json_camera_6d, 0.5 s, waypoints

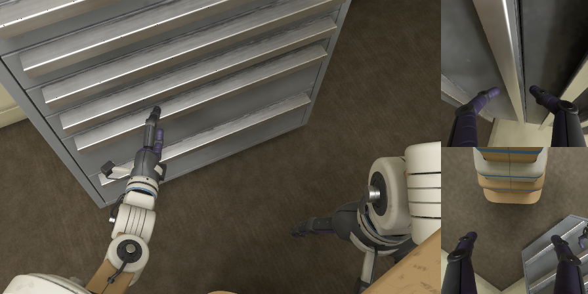R 176 141 622, 0 43 90, -93 -32 15, 126, tips 0 -74 146, 0 74 147. L -131 -48 958, 10 -80 59, 1 -60 -80, 52, tips 0 34 146, 0 -34 147. Camera 1027, 0 -43 -90
{"right": {"position": [0.176, 0.141, 0.622], "rotation": [-0.356, 0.845, -0.400, -0.935, -0.320, 0.155], "gripper": 0.126, "thumb": [0.000, -0.074, 0.146], "index": [0.000, 0.074, 0.147]}, "left": {"position": [-0.131, -0.048, 0.958], "rotation": [-0.994, -0.093, 0.051, 0.015, -0.597, -0.802], "gripper": 0.052, "thumb": [0.000, 0.034, 0.146], "index": [0.000, -0.034, 0.147]}}

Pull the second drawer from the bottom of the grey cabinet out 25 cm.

{"right": {"position": [0.177, 0.141, 0.622], "rotation": [-0.356, 0.844, -0.400, -0.934, -0.321, 0.155], "gripper": 0.126, "thumb": [0.000, -0.074, 0.146], "index": [0.000, 0.074, 0.147]}, "left": {"position": [-0.134, -0.060, 0.961], "rotation": [-0.994, -0.097, 0.042, 0.025, -0.606, -0.795], "gripper": 0.049, "thumb": [0.000, 0.028, 0.146], "index": [0.000, -0.028, 0.147]}}
